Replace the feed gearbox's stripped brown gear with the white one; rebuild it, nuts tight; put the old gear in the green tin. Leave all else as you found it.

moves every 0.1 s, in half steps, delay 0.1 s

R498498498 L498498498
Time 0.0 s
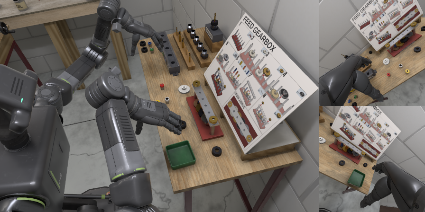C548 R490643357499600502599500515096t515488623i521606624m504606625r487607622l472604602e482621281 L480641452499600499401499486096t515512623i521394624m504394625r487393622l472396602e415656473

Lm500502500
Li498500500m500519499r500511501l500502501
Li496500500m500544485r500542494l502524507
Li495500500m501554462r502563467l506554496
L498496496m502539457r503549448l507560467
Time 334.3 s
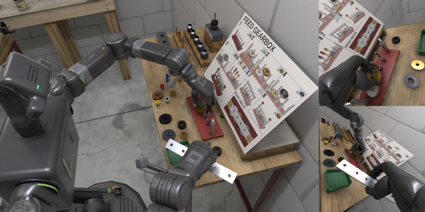C548 R519661339518593532551463578026t516525624i523566626m506566624r490543556l478542551e467640234 L531681408499600500410499543015t515469625i524441625m505437626r490457556l478458551e447642469

Lm501494500r500502506l501502505
Rt501525492i498486496m500490496 Lt500504500r500501504l501503506
Lr501503504l500501503
Lm500500499r501502504l500500502
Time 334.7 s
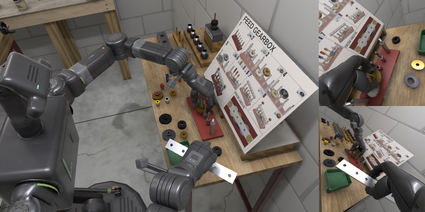C548 R519661339518593532551463578026t516525624i523566626m506566624r490543556l478542551e467640234 L531681408499600500410499543031t515476625i524431625m506430626r490459561l478460556e447642469

Ll500500502
Lr500499503l501501503
L498496500
L498492500
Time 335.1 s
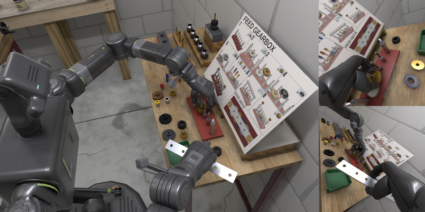C548 R519661339518593532551463578026t515525624i523566626m507567624r490543556l478542551e467640234 L531681408499600500410499543031t515476625i524431625m506430625r491460565l479461559e447642469

L498484500
L498480500
L498480500
L498472500
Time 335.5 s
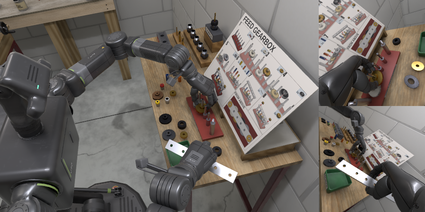C548 R519661339518593532551463578026t515525624i523566626m507567624r490543556l478542551e467640234 L531678408499600500410499543031t515476625i524431625m506430625r491460566l479461559e447642468

L498460500
L496446500
L494434500
L478436498
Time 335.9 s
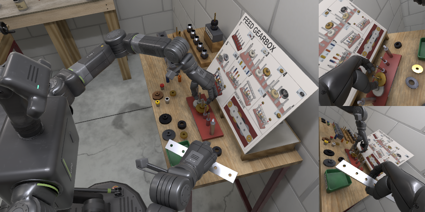C548 R519661339518593532551463578026t515525624i523566626m507567624r490543556l478542551e467640234 L530669408499600500410499543031t515476625i524431625m506430625r491460566l479461559e447639468

L453448494
L433468493e468482523
L423486494
L417496495500502500500
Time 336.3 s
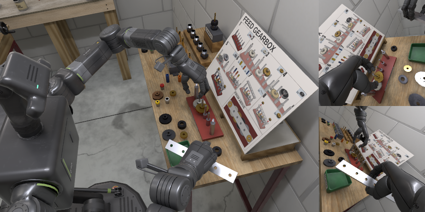C548 R519661339518593532551463578026t515525624i523566626m507567624r490543556l478542551e467640234 L520660407499600500410499543031t515476625i524431625m506430625r491460566l479461559e443634470

L417500493
L419496492
L417498491
L425516492
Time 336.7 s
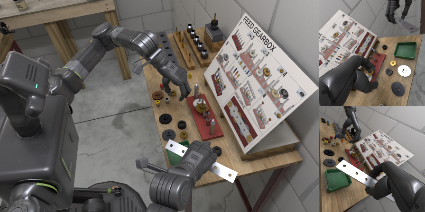C548 R520661339518593532551463578026t515525624i523566626m507567624r490543556l478542551e467640234 L503660405500600500410500544031t515476625i524431625m506430625r491460566l479461559e434634476

L441540495e465510519
L464560499
L486566501500502502500
L496562500
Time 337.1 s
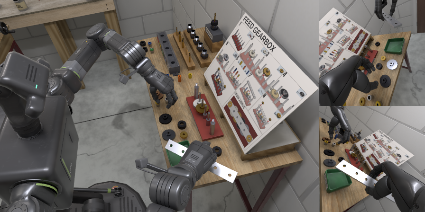C548 R519661339518593532551463578026t515525624i523566626m507567624r490543556l478542551e467640234 L492670404499600500410499544031t515476625i524431625m506430625r491460566l479461559e426637480

L496552500
L496538498
L498524498
L498512500
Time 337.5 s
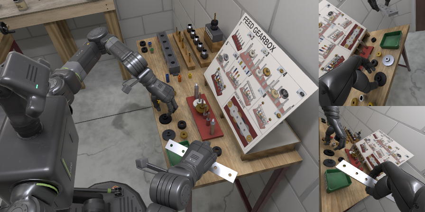C548 R519661339518593532551463578026t515525624i523566626m507567624r490543556l478542551e467640234 L492679404498600500411499545031t515476625i524431625m506430625r491460566l479461559e425642481

hold
hold
hold
Rt501524493i499487496 L498502498
L498508498
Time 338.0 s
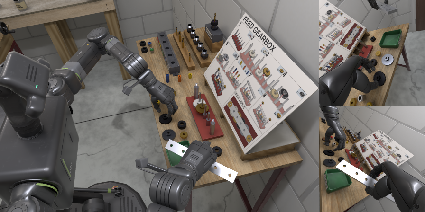C548 R519661339518593532551463578026t515525624i523566626m507567624r490543556l478542551e467640234 L492681404499600500411499545031t515476625i524431625m506430625r491460566l479461559e425642481

L498516500
L498520500
L498520500
L496520500
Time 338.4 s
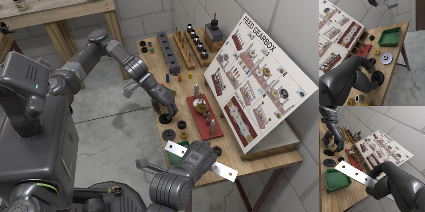C548 R519661339518593532551463578027t514525624i524566625m507566624r490543556l478542551e467640234 L492685404498600500411499545031t515476625i524431625m506430625r491460566l479461559e425644481

L498516500
L498512500
hold
Rt503525492m499490497
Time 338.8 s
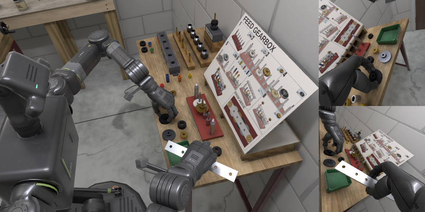C548 R519661339518593532551463578027t514525624i524566625m507566624r490543556l478542551e467640234 L492689404498600500411499545031t515476625i524431625m506430625r491460566l479461559e425645481

hold
hold
Li499499500
hold
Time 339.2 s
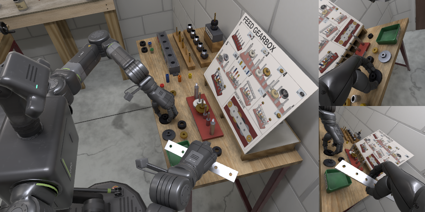C548 R519661339518593532551463578027t515525624i524566625m506567625r490543556l478542551e467640234 L492689404498600500411499545031t515476625i524431625m506430625r491460566l479461559e424645481

hold
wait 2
L500498500i501500500
hold
hold
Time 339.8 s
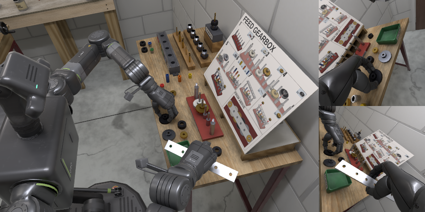C548 R519661339518593532551463578027t515525624i524566625m506567625r490543556l478542551e467640234 L492689404498600500411499545031t515476625i524430625m506430625r491460566l479461559e425645481

hold
Lt500494500i500504500m500504500
hold
Lt500494500i500504500m500504500
Lt501500499i500504500m500504500
Li500504500m500504500
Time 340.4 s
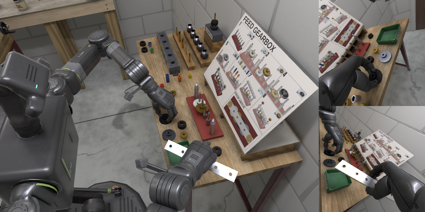C548 R519661339518593532551463578027t515525624i524566625m506567625r490543556l478542551e467640234 L492689404498600500411499545024t514473625i524434625m506434625r491460566l479461559e425645481

Lt500502500i500505500m500504500
Li500505500m500505500
Lt500501500i500505500m500499500
Li500505500m500498500
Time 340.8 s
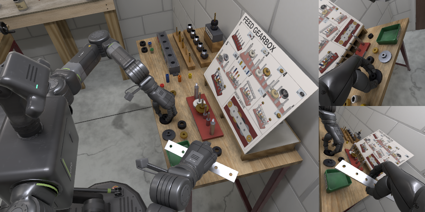C548 R520661339518593532551463578027t515525624i524566625m506567625r490543556l478542551e467640234 L492689404498600500411499545019t515473624i524440625m506439625r491460566l479461559e425645481

hold
Lt500493499i499502499m500504499
Lt501488498i498503498m500507498r500500498l500500498
Rt504525492m500490496 Lt501485496i498505497m500508497r500500497
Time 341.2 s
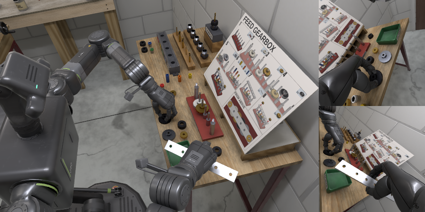C548 R519661339518593532551463578027t515525624i524566625m506567625r490543556l478542551e467640234 L492689404499600500411499545019t515474624i524443626m506437625r491460566l479461559e425645481

Lt501493499i499504499m500503499l501500497
Lt500493499i500505499m500504499r500500497
Lr500500497l501500498
Lt500491498m499505499l500500498
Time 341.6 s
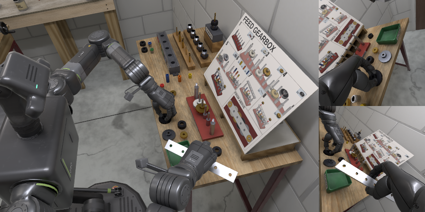C548 R519661339518593532551463578027t515525624i524566625m507567625r490543556l478542551e467640234 L492689404498600500411499545012t515469624i523443625m507441625r491460562l479461556e425645481

Li499505498r499500497l500500498
hold
L498496500m500505498r500499497l500499498
L498494500
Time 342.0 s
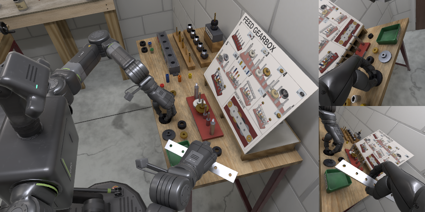C548 R519661339518593532551463578026t516525624i524566625m507567625r490543556l478542551e467640234 L492689404498600500411499545011t515469624i524444625m506442625r490460559l479461554e425645481

L498488500
L498482500i499504499r499499499l500499499
L498482500
L498484498
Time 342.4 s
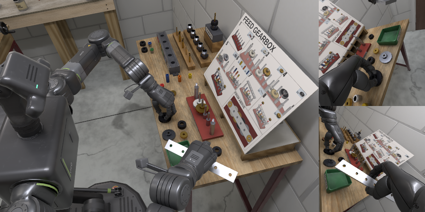C548 R519661339518593532551463578026t516525624i524566625m507567625r490543556l478542551e467640234 L492687404499600500411499545012t515469624i524444625m506442625r490459557l478459552e425645481

L500480498t501489497i499505498m500506497r500498499l500499499
L500474498t501488496i499506498e500486502
L498466500t502487496m500507497e500482500
L498458498
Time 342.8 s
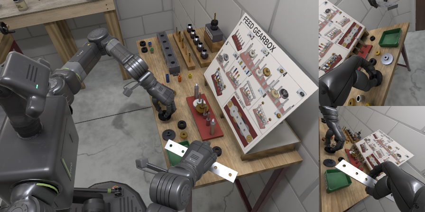C548 R519661339518593532551463578026t516525624i524566625m507567625r490543556l478542551e467640234 L492683404499600500411499545011t515469624i524444625m506442625r490457556l478458551e425643481

L498450498t501487496i498506498
L498442500
L498436500
L500434498
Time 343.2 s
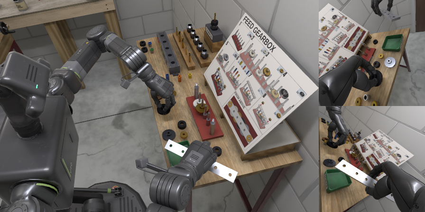C548 R519661339518593532551463578026t516525624i524566625m507567625r490543556l478542551e467640234 L492672404499600500411499545011t515469624i523444625m507442625r490457556l478458551e426639481

L506438498
L518444497
L534458495e527478484
L550476492e533484481
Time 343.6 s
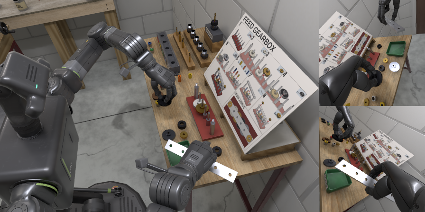C548 R519661339518593532551463578026t516525624i524566625m507567625r490543556l478542551e467640234 L495660403499600500411499545011t515469624i523444625m507442625r490457556l478458551e429635479

L559490491e540492477
L561496491e542498475
L561496491e538498475
L557494491e534496475
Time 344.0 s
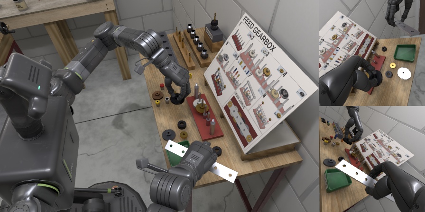C548 R520661339518593532551463578026t516525624i524566625m507567625r490543556l478542551e468640234 L508658402498600500411498545011t515469624i523444625m507442625r490457556l478458551e437633474

L556496494e534500475
L558500493e536502473
L562498493m499508496e536498469
L559498491
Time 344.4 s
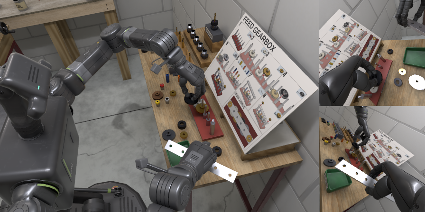C548 R520661339518593532551463578026t516525624i524566625m507567625r490543556l478542551e467640234 L521658401498600500411498545011t515469624i523444625m507442625r490457556l478458551e445632468

L552504492
L542514493
L526520496
L510524497
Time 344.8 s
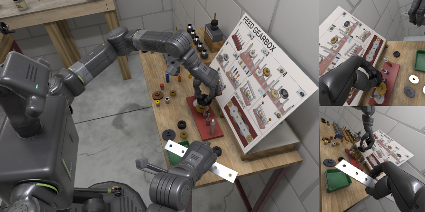C548 R519661339518593532551463578026t516525624i524566625m507567625r490543556l478542551e467640234 L532660400498600500411498545011t515469624i523444625m506442625r490457556l478458551e452633462

L500518500
L496512500
L496506500
hold
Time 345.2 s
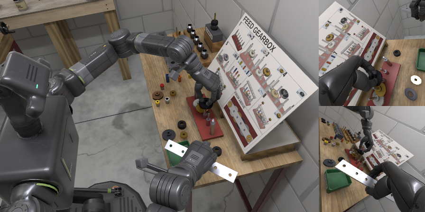C548 R519661339518593532551463578026t516525624i524566625m507567625r490543556l478542551e467640234 L533664400498600500411499545011t515469624i523444625m506442625r490457556l478458551e453635462

hold
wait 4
L498498498i499505498
L498500498500502498500
L498502498
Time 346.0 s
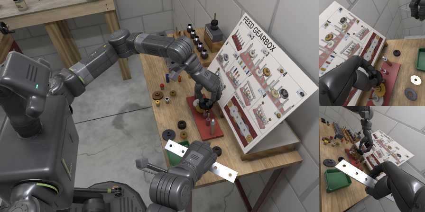C548 R519661339518593532551463578026t516525624i524566625m507567625r490543556l478542551e467640234 L533665399499600500411499545011t515469624i523444625m506442625r490457556l478458551e453635462

L498500500500502500500
L496500500
L496500500
L498502500
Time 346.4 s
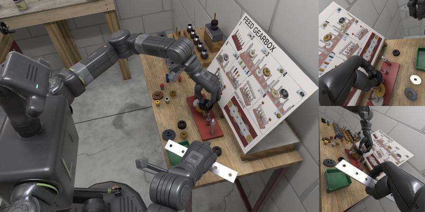C548 R519661339518593532551463578026t516525624i524566625m507567625r490543556l478542551e467640234 L533666399499600500411499546011t515469624i523444625m506442625r490457556l478458551e453636462

hold
L498502500
hold
L496500500
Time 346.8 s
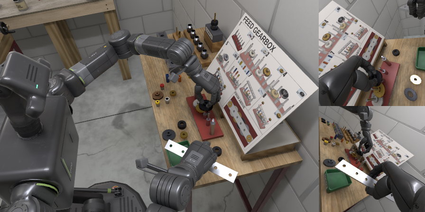C548 R519661339518593532551463578026t516525624i524566625m507567625r490543556l478542551e467640234 L533667399499600500411499546011t515469624i523444625m506442625r490457556l478458551e453636462

L498500500
L498502502
L498504500
L498506500
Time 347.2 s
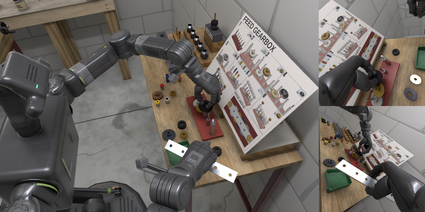C548 R519661339518593532551463578026t516525624i524566625m507567625r490543556l478542551e467640234 L533668399499600500411499546011t515469624i523444625m506442625r490457556l478458551e453637462

L498506500
L498508500
L496508500
L496508500
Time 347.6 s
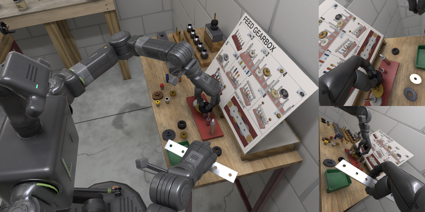C548 R519661339518593532551463578026t516525624i524566625m507567625r490543556l478542551e467640234 L533670399499600500411499546011t515469624i523444625m506442625r490457556l478458551e453638463

L498508500
L500508500500502500500
L500506500
L498506500
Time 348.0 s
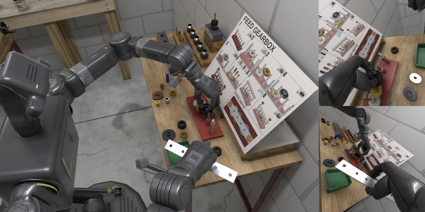C548 R519661339518593532551463578026t516525624i524566625m507567625r490543556l478542551e467640234 L533673399499600500412499547011t515469624i523444625m506442625r490457556l478458551e453639463

L498508500t499487496i500504499e498498502
L498508500
L498506500
L498506500
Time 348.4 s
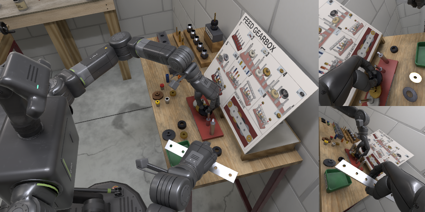C548 R520661339518593532551463578026t516525624i524566625m507567625r490543556l478542551e467640234 L533675399499600500412499547011t515469624i524445625m506442625r490457556l478458551e452639463

L496508500
L496508500
L498508500
L498506500
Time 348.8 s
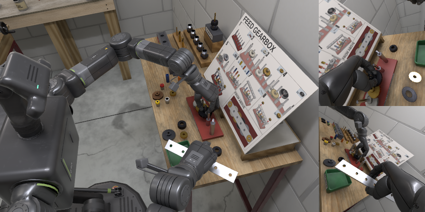C548 R520661339518593532551463578026t516525624i524566625m507567625r490543556l478542551e467640234 L533677399499600500412499547011t514469624i524445625m506442625r490457556l478458551e452640463

L498504500
L498502500
L498502500
L498502500
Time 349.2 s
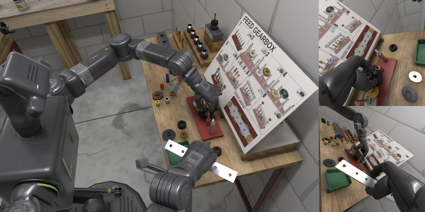C548 R519661339518593532551463578026t516525624i524566625m507567625r490543556l478542551e467640234 L533678399499600500412499547011t514469624i524445625m506442625r490457556l478458551e452641464

L498504500
L498496500
hold
hold
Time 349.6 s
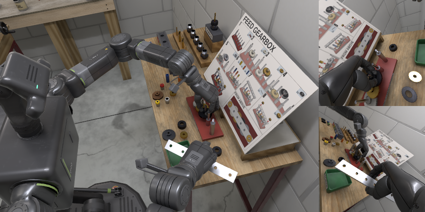C548 R519661339518593532551463578026t516525624i524566625m507567625r490543556l478542551e467640234 L533678399499600500412499547010t514469624i524445625m506442625r490457556l478458551e452641464

hold
Lt501487496i499503499
hold
L498498500t501493498i499501499m500504498
Lt499500500i500501500m500501500
Lt500501500i500499500m500499500
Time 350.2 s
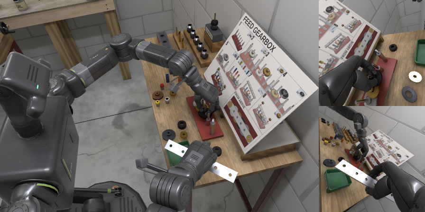C548 R519661339518593532551463578026t516525624i524566625m507567625r490543556l478542551e467640234 L533678399499600500412499547011t515469624i524445625m506442625r490457556l478458551e452641464

Lt500501500i500499500m500498500
L496498502t500502500i500498500m500498500
Lt500502500i500497500m500497500
Lt500508500i500488500m500491500r500501504l501502502
Lt500505500i500488500l500501503
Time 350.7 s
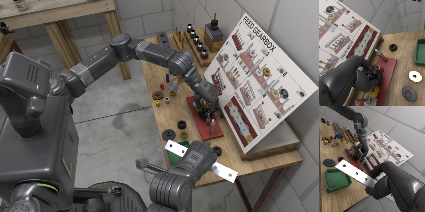C548 R519661339518593532551463578026t516525624i524566625m507567625r490543556l478542551e467640234 L533678399499600500412499547016t515472624i524442625m506439625r490457556l478458551e452641464

Lt500502500r500502507l501502505
Ll500501504
L498496500r500499503l500500502
Lr500500502l500500502
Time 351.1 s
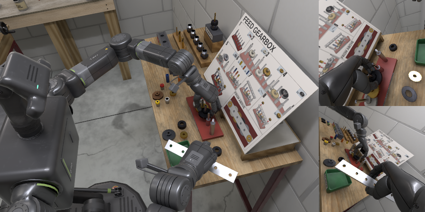C548 R519661339518593532551463578026t516525624i524566625m507567625r490543556l478542551e467640234 L533678399499600500412499547031t515476624i524430625m506431625r490459563l479460556e452641464

L500490500r500500502
Ri499488497m499490496 L500482498r500501502l500500502
L498478498
L498480500l501501501
